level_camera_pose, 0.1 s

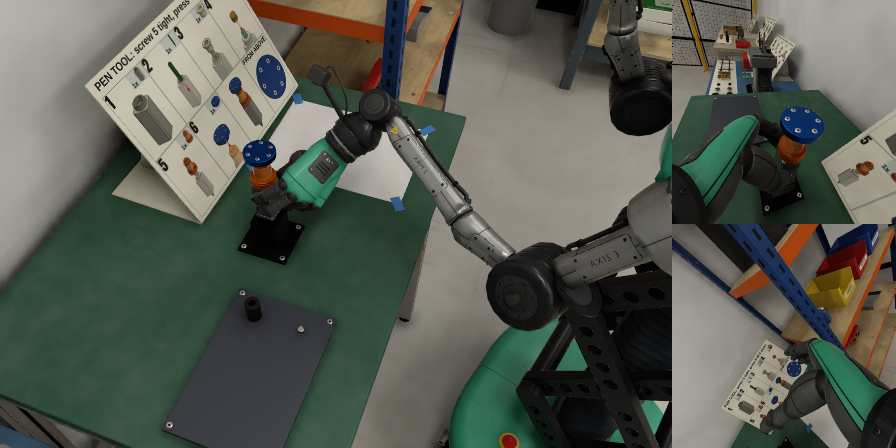R 166 394 874, -93 29 -22, -15 25 96, 96, tips 15 -12 123, 21 106 124, 4 106 125, -13 107 122, -28 104 102. L -107 713 643, -65 71 27, 38 -1 93, 29, tips 15 -25 124, 23 -68 125, 7 -69 125, -10 -41 57, -22 -41 52. Base. Camera 841, 0 78 63, 100 0 0
R541598469407529478485525596096t500500500i500500500m500500500r500500500l500500500 L473678411435571527538499593029t500500500i500500500m500500500r500500500l500500500 B500500500

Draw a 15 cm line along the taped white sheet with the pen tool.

R542598469 L474670416436571530542500591014t503478494i499511498m500510497
